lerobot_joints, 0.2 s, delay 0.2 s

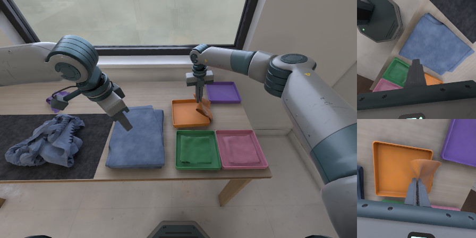R joints 87 13 -100 59 -90 83 42, 755 -113 107, 0 -8 -100, 7 -99 8, 4. L joints 94 49 -82 137 93 -88 44, 450 176 260, 12 -12 -99, 71 71 0, 0. Torso joints 739. Base. Head 0 49. Camera 135 1 661, 66 0 -76, 0 -100 0
{"right_j1.pos": 87.3, "right_j2.pos": 13.2, "right_j3.pos": -100.1, "right_j4.pos": 59.0, "right_j5.pos": -90.4, "right_j6.pos": 82.5, "right_j7.pos": 42.3, "right_grip.pos": 3, "left_j1.pos": 94.0, "left_j2.pos": 48.8, "left_j3.pos": -82.2, "left_j4.pos": 137.3, "left_j5.pos": 92.7, "left_j6.pos": -88.1, "left_j7.pos": 43.9, "left_grip.pos": 0, "t1.pos": 739.0, "forward.pos": 0.0, "left.pos": 0.0, "turn_left.pos": 0.0, "pan.pos": 0.0, "tilt.pos": 48.8}

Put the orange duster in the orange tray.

{"right_j1.pos": 85.8, "right_j2.pos": 6.0, "right_j3.pos": -103.3, "right_j4.pos": 53.1, "right_j5.pos": -93.4, "right_j6.pos": 84.0, "right_j7.pos": 44.5, "right_grip.pos": 1, "left_j1.pos": 94.0, "left_j2.pos": 48.9, "left_j3.pos": -82.2, "left_j4.pos": 137.3, "left_j5.pos": 92.7, "left_j6.pos": -88.1, "left_j7.pos": 43.9, "left_grip.pos": 0, "t1.pos": 739.0, "forward.pos": 0.0, "left.pos": -0.1, "turn_left.pos": 0.0, "pan.pos": 0.0, "tilt.pos": 48.8}
